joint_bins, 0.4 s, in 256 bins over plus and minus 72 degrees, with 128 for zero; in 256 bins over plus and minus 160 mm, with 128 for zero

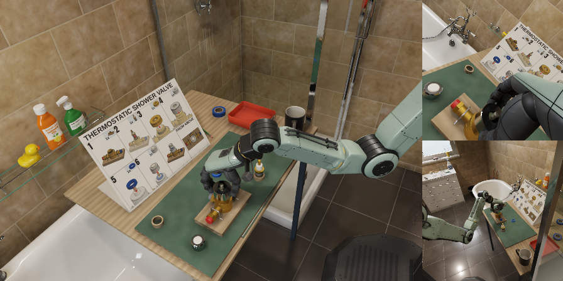R joints -32 24 96 -19 -87 27, 641 291 935, 0 0 -100, 100 0 0, 49, tips 20 20 149, 31 88 150, 8 88 150, -13 51 67. Torso joints 669. Camera 342 872 1691, 36 -67 -65, -91 -41 -9

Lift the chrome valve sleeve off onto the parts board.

128 129 129 128 126 127 76 128 128 128 128 128 128 128 128 128 128 128 128 128
